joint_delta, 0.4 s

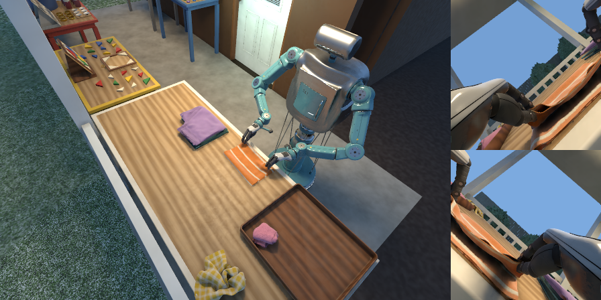R joints 34 31 -72 96 -53 -54 100, 542 -104 847, 71 9 -70, 69 8 72, 0, tips 14 39 125, 22 50 126, 6 50 126. L joints 32 35 -67 96 -55 -46 102, 550 129 846, 70 -12 -70, -69 11 -71, 0, tips 19 -39 126, 26 -51 126, 4 -47 125. Torso joints 328. Base. Camera 1275 599 1970, -40 -49 -77, -80 60 4

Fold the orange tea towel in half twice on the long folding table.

R485505483508476482518500t503527488i497483492m499489494 L473506498512465487517500t499471487i494516492m501508495 B500500500
